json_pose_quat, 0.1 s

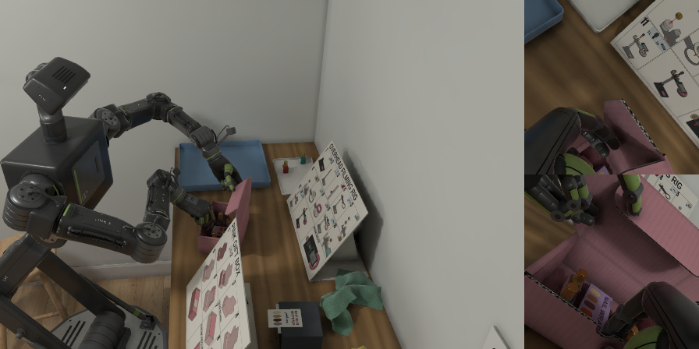R 398 154 51, 19 0 -98, 98 1 19, 0, tips 15 40 122, 22 51 125, 7 52 124, -10 43 56, -22 42 51. L 488 248 141, 48 -78 -40, -35 -59 73, 49, tips 16 -14 124, 24 -78 125, 7 -78 125, -10 -40 66, -21 -39 60. Base. Camera 781 -1108 1142, -13 82 -56, 99 17 3
{"right": {"position": [0.398, 0.154, 0.051], "rotation": [0.068, 0.701, 0.707, 0.069], "gripper": 0.000, "thumb": [0.015, 0.040, 0.122], "index": [0.022, 0.051, 0.125], "middle": [0.007, 0.052, 0.124], "ring": [-0.010, 0.043, 0.056], "little": [-0.022, 0.042, 0.051]}, "left": {"position": [0.488, 0.248, 0.141], "rotation": [0.453, 0.835, -0.041, 0.309], "gripper": 0.049, "thumb": [0.016, -0.014, 0.124], "index": [0.024, -0.078, 0.125], "middle": [0.007, -0.078, 0.125], "ring": [-0.010, -0.040, 0.066], "little": [-0.021, -0.039, 0.060]}, "base": [0.000, 0.000, 0.000]}

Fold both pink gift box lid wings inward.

{"right": {"position": [0.398, 0.152, 0.047], "rotation": [0.068, 0.702, 0.706, 0.066], "thumb": [0.017, 0.070, 0.106], "index": [0.018, 0.031, 0.114], "middle": [0.005, 0.037, 0.114], "ring": [-0.010, 0.044, 0.055], "little": [-0.021, 0.041, 0.051]}, "left": {"position": [0.483, 0.249, 0.154], "rotation": [0.469, 0.810, -0.095, 0.340], "gripper": 0.045, "thumb": [0.015, -0.018, 0.124], "index": [0.023, -0.078, 0.125], "little": [-0.021, -0.039, 0.059]}}
